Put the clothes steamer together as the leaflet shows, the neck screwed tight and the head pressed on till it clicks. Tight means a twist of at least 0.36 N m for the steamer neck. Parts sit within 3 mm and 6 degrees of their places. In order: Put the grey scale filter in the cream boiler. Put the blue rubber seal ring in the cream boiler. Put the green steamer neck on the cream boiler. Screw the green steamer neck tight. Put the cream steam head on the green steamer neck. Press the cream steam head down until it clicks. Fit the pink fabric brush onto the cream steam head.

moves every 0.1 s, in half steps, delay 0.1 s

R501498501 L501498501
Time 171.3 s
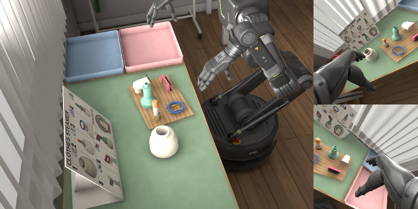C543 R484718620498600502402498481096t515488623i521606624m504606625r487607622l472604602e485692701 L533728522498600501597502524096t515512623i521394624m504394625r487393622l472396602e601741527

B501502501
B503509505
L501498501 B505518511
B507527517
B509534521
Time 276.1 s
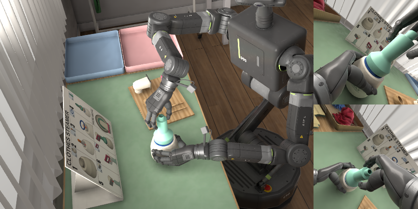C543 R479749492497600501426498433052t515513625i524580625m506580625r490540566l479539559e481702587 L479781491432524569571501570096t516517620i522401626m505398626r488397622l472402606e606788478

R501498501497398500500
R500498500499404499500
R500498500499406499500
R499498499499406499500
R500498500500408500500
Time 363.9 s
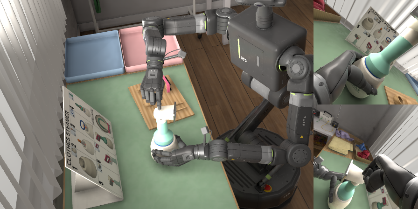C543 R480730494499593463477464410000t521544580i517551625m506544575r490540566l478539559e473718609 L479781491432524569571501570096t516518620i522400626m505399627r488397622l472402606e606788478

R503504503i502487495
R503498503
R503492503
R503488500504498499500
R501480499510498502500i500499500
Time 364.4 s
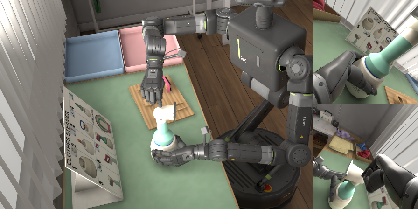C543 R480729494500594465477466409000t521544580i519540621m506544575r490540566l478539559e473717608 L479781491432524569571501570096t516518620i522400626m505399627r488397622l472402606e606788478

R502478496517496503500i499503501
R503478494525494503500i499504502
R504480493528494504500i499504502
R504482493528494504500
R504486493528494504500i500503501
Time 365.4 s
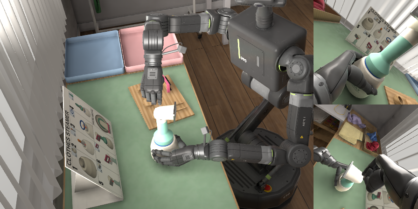C543 R481723492497600498485498401000t521544580i518547624m506544575r490540566l478539559e479703590 L479781491432524569571501570096t516518620i522400626m505399627r488397622l472402606e606788478

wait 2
Rt499500508i498509502
Rt498491529i497528504
Rt495467542i497545502
Rt495449533i499547497l501500500
Rt497455515i501531495
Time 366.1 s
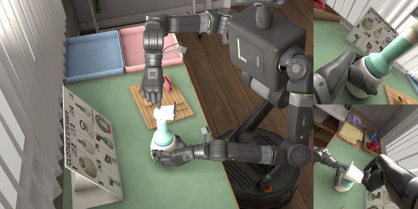C543 R481723492497600498485498401009t519536609i515574629m506544575r490540566l478539559e479703590 L479781491432524569571501570096t516518620i522400626m505399627r488397622l472402606e606788478

Rt499472500
Rt499489498
Ri500503499
hold
hold
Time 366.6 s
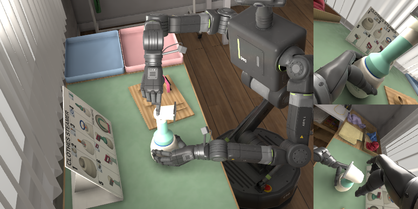C543 R481723492497600498485498401071t515488623i516603625m506544575r490540566l478539559e479703590 L479781491432524569571501570096t516518620i522400626m505399627r488397622l472402606e606788478

R500502503t500502501i499497501
R500508503t500508501i499491501
R501514501t500512501i500488501
R501518501t500513501i500488500e497506503
R499522501i500488500e497506503
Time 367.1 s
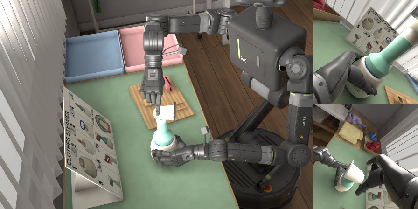C543 R481725492497600498485498401061t515494624i515596625m506544575r490540566l478539559e479704591 L479781491432524569571501570096t516518620i522400626m505399627r488397622l472402606e606788478

R497522503i500487500
R500524503t500503498i500488500
R500524503t500508499i500494500
R500524503t500510500i500495500
R501522501t500511500i500496500
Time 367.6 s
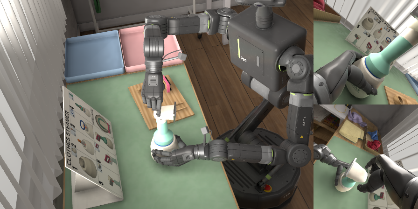C543 R480731492497600498485498401040t515507624i515578625m506544575r490540566l478539559e478707592 L479781491432524569571501570096t516518620i522400626m505399627r488397622l472402606e606788478

R501516501t500501500i500497500
R501512501t501505500i501492499m500500498r500500499l501501499
Rt501511498i502485497m500500497r500500497l501501497
Rt501517498i502480496m500500497
Rm500500497r500500497l501500497
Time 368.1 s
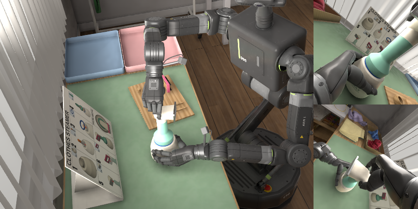C543 R480735491497600498485497401029t515516624i515575625m506544573r490540565l479539558e477709592 L479781491432524569571501570096t516518620i522400626m505399627r488397622l472402606e606788478

Rt501518497i503478495m500500497r500500497l501500498
Rm500500497l500500498
Rt501517497i503480496m500500497r500500497l500500498
Rt501516497i502481496m500500497l500500498
Rt501515497m500500497r500501497l500501498
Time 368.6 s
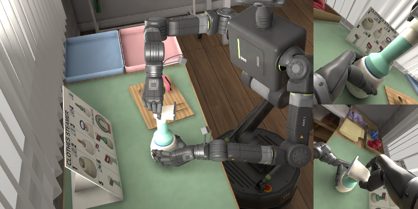C543 R480735491497600498485497401028t515517624i515574625m506544568r490540560l479540554e477709592 L479781491432524569571501570096t516518620i522400626m505399627r488397622l472402606e606788478

Rt501514498i502482497m500500497l500501498
Rt501513498i502483497m500500497r500501498
Rt501512498i502484497m500501498r500501498l500501499
Rt501510499i502486498m500501498l500501499
Rt501509499i502487498r500501499
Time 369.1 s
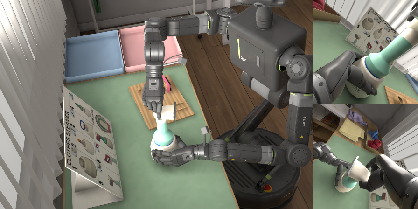C543 R480735491497600497485497401029t515516624i515574625m506545563r490541556l478541551e477709592 L479781491432524569571501570096t516518620i522400626m505399627r488397622l472402606e606788478

Rt501508499i502488498r500502499
Rt500507499i501489498
Rt500506499
R501498504t500507499
R498496504t501510499i502487498
R498494504t501512498i502485497
R500492506i502484497
R501490504
Rt500511499i501485497
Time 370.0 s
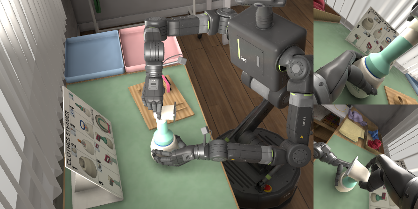C543 R480735491497600498485497401029t515516624i515574625m506545562r490543556l478541551e477709592 L479781491432524569571501570096t516518620i522400626m505399627r488397622l472402606e606788478

R500490503t500510499i501486497
Rt500508499i501487498
Ri502488498
Rt501507499i502489498
Rt500505500i501492499
R501494504t500502500i500497500
R501498504t500499500i499500500
Rt500499500i500501500
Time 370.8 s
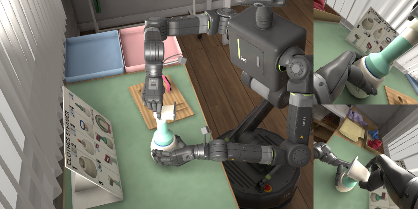C543 R480734491497600498485498401030t515516625i515575626m506545562r490543556l478541551e478709592 L479781491432524569571501570096t516518620i522400626m505399627r488397622l472402606e606788478

Rt500498500i500501500
R500490503t500497500i500502500
R500482503t500494500i500506500m500499502r500499501l500499501
R501472504t500490500i500512499m500499506r500499502
R503468506t500486500i500515499r500498506l501498505
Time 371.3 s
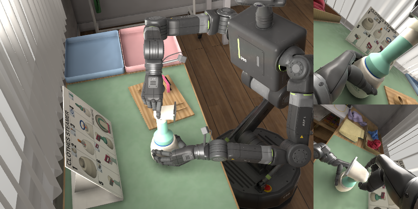C543 R480733492497600498485498401035t515512624i515579626m506545563r490543556l478541551e478708592 L479781491432524569571501570096t516518620i522400626m505399627r488397622l472402606e606788478

R503462509t500484500i500516500m500500506r500499504l501499504
R501458513t500483498i500514499m500500506r500497504l501498504
R501456524i500511498m500500505r500499505l500500504e501474513
R499458537t500495499
R497470552501496499500
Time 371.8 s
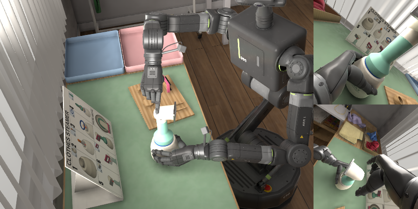C543 R480723495497600498485498401070t515489623i514603624m506544573r491540564l479539558e478704593 L479781491432524569571501570096t516518620i522400626m505399627r488397622l472402606e606788478

R497484564502494496500i501501500m500500501r500500502l500500501
R497500572500494494500
R500508575502492493500
R501516576502492493500
R502520578502490493500
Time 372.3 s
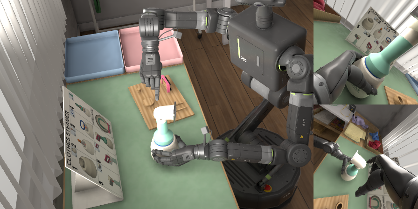C543 R480721510500600498489498401071t515489623i515605624m506544574r490540566l478539559e475705606 L479781491432524569571501570096t516518620i522400626m505399627r488397622l472402606e606788478

R501524582500490492500e493528576
R499528583502490490500e497526575
R499532583502490490500e501530576
R499534581502490490500e505532572
R499536583502490490500e510532574
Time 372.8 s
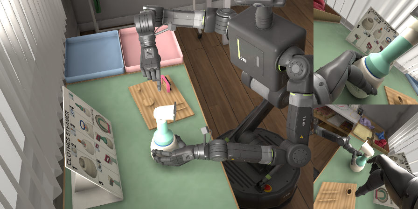C543 R480729532508600499499499400071t515489623i515605624m506544574r490540566l478539559e473712626 L479781491432524569571501570096t516518620i522400626m505399627r488397622l472402606e606788478

R501536585503488492500
R504538585503488492500
R504540582502488490500
R504544579502488490500
R504544579502488490500
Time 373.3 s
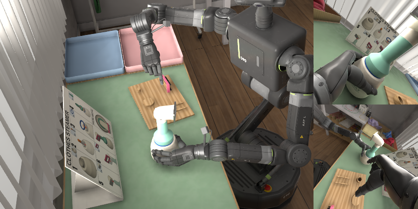C543 R480739554516599502509500400071t515489623i515605624m506544574r490540566l478539559e477720645 L479781491432524569571501570096t516518620i522400626m505399627r488397622l472402606e606788478

R504544576502490490500
R504544576502490490500
R503544572502488490500
R501542568503488492500
R503542564503490492500
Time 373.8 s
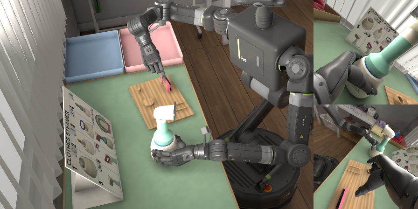C543 R481750573523597505519500402071t515489623i515605624m506544574r490540566l478539559e485726661 L479781491432525569571501570096t516518620i522400626m505399627r488397622l472402606e606788478

R503544561503490492500
R506546555500490492500
R506548550502490493500
R505546543502492493500
R502544537502492493500
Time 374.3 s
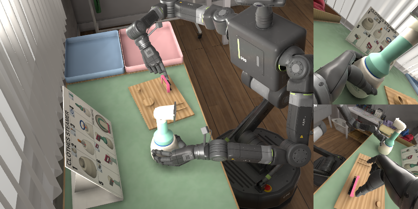C543 R482762588530595508527500404071t515489623i515605624m506544574r490540566l478539559e493727671 L479781491432525569571501570096t516518620i522400626m505399627r488397622l472402606e606788478

R501542527502492493500
R502540520502494496500
R503536511
R503532509e503496503
R501526504
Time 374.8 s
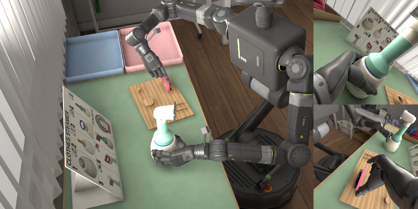C543 R482773594533594510531499405071t515489623i515605624m506544574r490540566l478539559e495728673 L479781491432525569571501570096t516518620i522400626m505399627r488397622l472402606e606788478

R501518501500500500500
hold
R501502499
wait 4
R501496499
hold
hold
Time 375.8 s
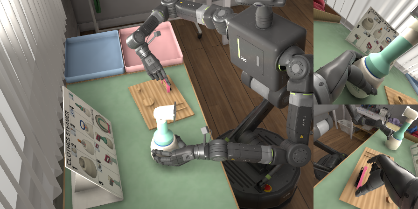C543 R482776594533594510531499405071t515489623i515605624m506544574r490540566l478539559e495728673 L479781491432525569571501570096t516518620i522400626m505399627r488397622l472402606e606788478

hold
R501502499
R501506499t501505502i500495502m500500499r500500499
R504510499t501501500i500499500m500499500r499500500
R504512499t500503501i500494502m500499500
R503514500t500501500i500499500m500500501
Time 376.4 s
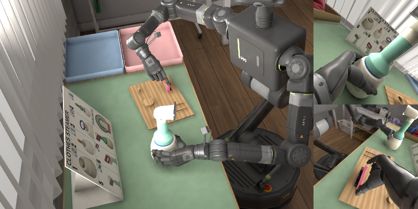C543 R482778594533594510531499405068t515491624i515602625m506543574r490540566l478539559e495728673 L479781491432525569571501570096t516518620i522400626m505399627r488397622l472402606e606788478

R501514499
R501512499
R501510499
R503508500
R503508500
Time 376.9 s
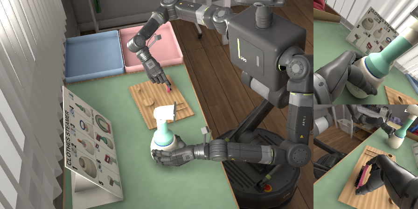C543 R482782594533594510531499405063t515492624i516597626m506544575r490540566l478539559e495729673 L479781491432525569571501570096t516518620i522400626m505399627r488397622l472402606e606788478

hold
Ri500505498
Ri499506498
Ri499506498
Ri499506498
R501498499t500506500i500499499
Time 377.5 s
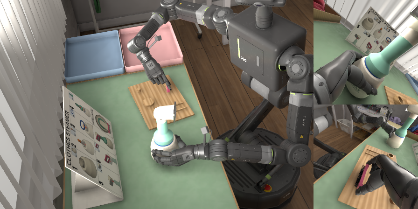C543 R482783594533594510531499405065t515492624i515600626m506544575r490540566l478539559e495729673 L479781491432525569571501570096t516518620i522400626m505399627r488397622l472402606e606788478

R502498496i500497500
Rt499506500i500498500
Rt499503501i500503499
R501498499t500508502i501500500m500500498r500501498l501500499
Rt501513502i500495501m500500497r501500497l501500497
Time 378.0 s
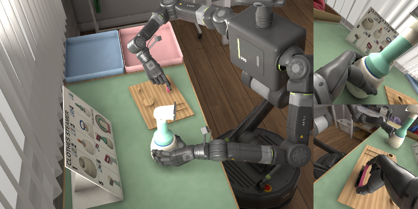C543 R482783593533594510531499405060t515496624i515596626m506544575r490540566l478539559e494730673 L479781491432525569571501570096t516518620i522400626m505399627r488397622l472402606e606788478

Rm500500497
Rt501510501m500500497r500500497l501501497
Rm500500497r500500497l501501498
Rm500500497r500500497l500501498
Rm500500497r500500497l500500498
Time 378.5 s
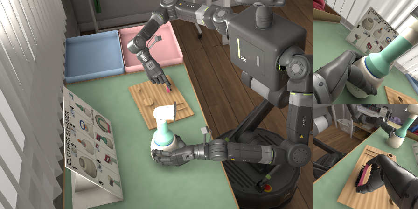C543 R482782593533594510531499405057t516498625i515596627m506544570r490540562l479540555e494730673 L479781491432525569571501570096t516518620i522400626m505399627r488397622l472402606e606788478

hold
Rm500500497r500501497l500501498
hold
Rm500500497l500501498
Rm500500497r499501499
R501496499
R501492499
R501488499m500501499r500501499
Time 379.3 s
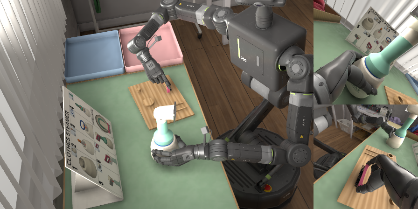C543 R482782593533594510531499405057t516498625i515595627m506544563r490541557l478541551e494730673 L479781491432525569571501570096t516518620i522400626m505399627r488397622l472402606e606788478

R500484500
R501480501
R501476501
R500472500
R500470500
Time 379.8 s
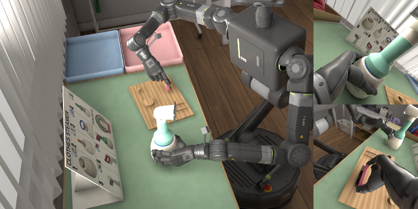C543 R482779593533594510531499405057t516498625i515595627m506545562r490542556l478541551e495729673 L479781491432525569571501570096t516518620i522400626m505399627r488397622l472402606e606788478

R503472500
R503474500
R503474500
R501474499
R501482499
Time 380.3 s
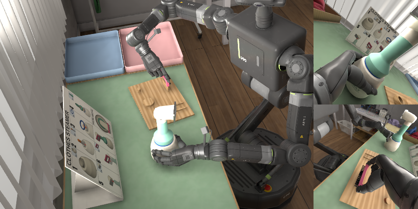C543 R482772594533594510531499405057t516499625i515595627m506545562r490542556l478541551e495728673 L479781491432525569571501570096t516518620i522400626m505399627r488397622l472402606e606788478

hold
hold
hold
R501490499
R500478497
R502468496
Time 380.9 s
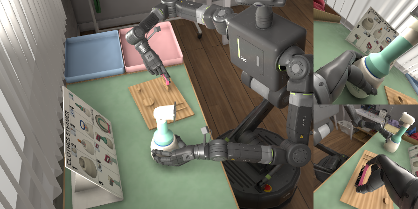C543 R482769594533594510531499405057t516499625i515595627m506545562r490542556l478541551e495727673 L479781491432525569571501570096t516518620i522400626m505399627r488397622l472402606e606788478

R502464496
R503460497
R503454494
R502450493
R502446490500502500500
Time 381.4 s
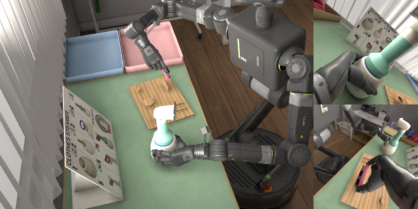C543 R482760593533594510531499405057t516499625i515595627m506545562r490542556l478541551e494726672 L479781491432525569571501570096t516518620i522400626m505399627r488397622l472402606e606788478

R502444487500506500500
R503440483500506500500
R505440479501506499500e488486487
R503438475501508499500
R504436466499508499500
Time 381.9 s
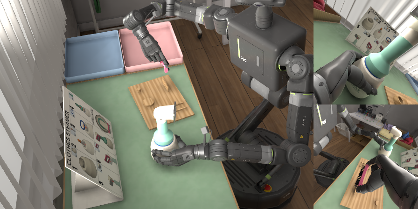C543 R483746589534594509528499404057t516499625i515595627m506545562r490542556l478541551e491724670 L479781491432525569571501570096t516518620i522400626m505399627r488397622l472402606e606788478

R505436459499508499500
R507438455500508500500
R505438451500510500500
R506442445500510500500
R506446442500510500500
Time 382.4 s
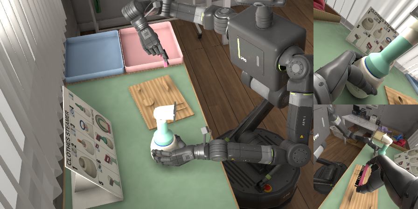C543 R483731579535593506520499402057t516499625i515595627m506545562r490542556l478541551e485721661 L479781491432525569571501570096t516518620i522400626m505399627r488397622l472402606e606788478

R507450438500510500500
R509452434499510499500
R510456430499510499500
R510460427499510501500e481470446
R509464425499510501500
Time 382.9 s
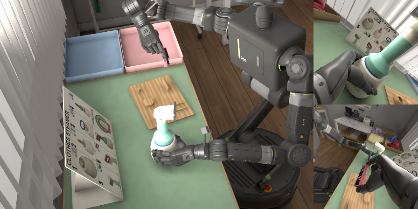C543 R485718562536593503512499401057t516499625i515595627m506545562r490542556l478541551e478716647 L479781491432525569571501570096t516518620i522400626m505399627r488397622l472402606e606788478

R509466425500510500500
R509472422499510499500
R512476420497510500500
R512480420499510501500
R510480421500510500500
